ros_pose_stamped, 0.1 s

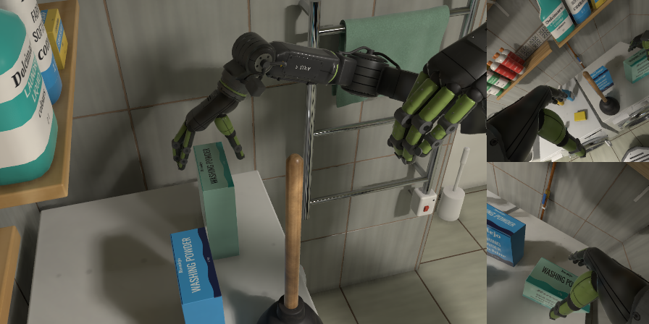R 582 -381 218, 0 17 -99, 100 -4 0, 96, tips 16 -12 123, 21 106 124, 4 107 125, -13 107 121, -28 101 104. L 361 3 496, 0 0 -100, -100 0 0, 96, tips 15 12 123, 21 -106 124, 4 -106 125, -13 -107 122, -28 -104 102. Camera 671 389 820, -15 -77 -62, -97 23 -5
right_pose: {position: {x: 0.5816, y: -0.3808, z: 0.2178}, orientation: {x: -0.720, y: -0.689, z: -0.060, w: 0.059}}
right_gripper: {position: 0.0960}
right_thumb: {thumb_x: 0.0156, thumb_y: -0.0123, thumb_z: 0.1229}
right_index: {index_x: 0.0211, index_y: 0.1064, index_z: 0.1240}
right_middle: {middle_x: 0.0036, middle_y: 0.1065, middle_z: 0.1251}
right_ring: {ring_x: -0.0126, ring_y: 0.1067, ring_z: 0.1215}
right_little: {little_x: -0.0276, little_y: 0.1012, little_z: 0.1039}
left_pose: {position: {x: 0.3608, y: 0.0027, z: 0.4956}, orientation: {x: -0.707, y: 0.707, z: 0.001, w: 0.000}}
left_gripper: {position: 0.0960}
left_thumb: {thumb_x: 0.0150, thumb_y: 0.0120, thumb_z: 0.1231}
left_index: {index_x: 0.0211, index_y: -0.1056, index_z: 0.1242}
left_middle: {middle_x: 0.0040, middle_y: -0.1062, middle_z: 0.1253}
left_ring: {ring_x: -0.0126, ring_y: -0.1069, ring_z: 0.1215}
left_little: {little_x: -0.0281, little_y: -0.1044, little_z: 0.1022}

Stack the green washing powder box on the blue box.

right_pose: {position: {x: 0.5831, y: -0.3797, z: 0.1883}, orientation: {x: -0.720, y: -0.689, z: -0.059, w: 0.059}}
right_thumb: {thumb_x: 0.0156, thumb_y: -0.0124, thumb_z: 0.1234}
right_index: {index_x: 0.0210, index_y: 0.1063, index_z: 0.1240}
right_middle: {middle_x: 0.0036, middle_y: 0.1067, middle_z: 0.1251}
right_ring: {ring_x: -0.0125, ring_y: 0.1067, ring_z: 0.1215}
right_little: {little_x: -0.0286, little_y: 0.1042, little_z: 0.1017}
left_pose: {position: {x: 0.3611, y: 0.0028, z: 0.4955}, orientation: {x: -0.707, y: 0.707, z: 0.002, w: 0.000}}
